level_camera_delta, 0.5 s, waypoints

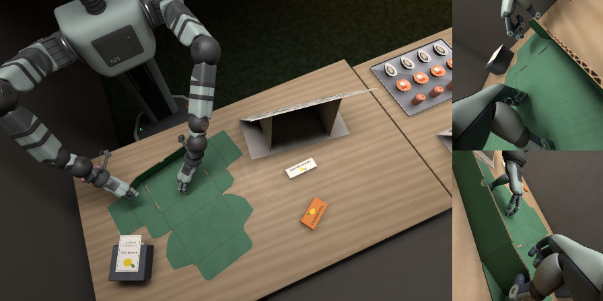R -412 897 187, 12 99 -7, 86 -14 -49, 24, tips 13 14 91, 13 64 92, 5 37 62, -8 34 56. L -212 938 246, -1 100 -3, 55 2 84, 81, tips 13 7 102, 18 -88 105, 3 -90 105, -11 -90 102. Base. Camera 1732, -6 93 36, 100 6 0

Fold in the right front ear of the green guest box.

R527500496500462500501t501500499m500500501r500500499 L500509504503500499487t501499500i500498500m501507502r500500500 B500500500
